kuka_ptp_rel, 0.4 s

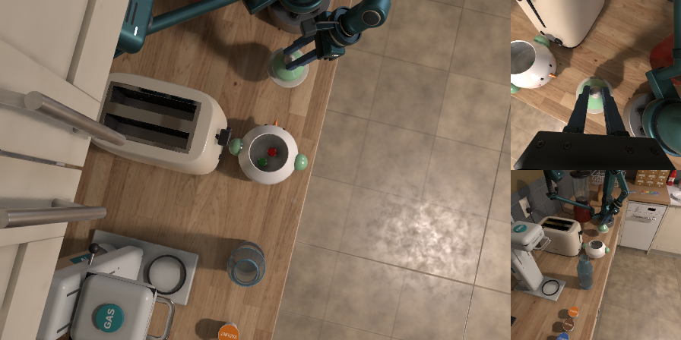R joints -11 -1 139 -30 65 -37, 134 -115 122, -21 -50 -84, -92 40 -1, 23. Camera 355 -339 1019, -6 4 -100, 52 86 0

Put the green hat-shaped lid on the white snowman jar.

PTP_REL {A1 10.57, A2 -0.90, A3 -5.98, A4 -6.83, A5 -5.24, A6 -21.69}
GRIP(13.8)
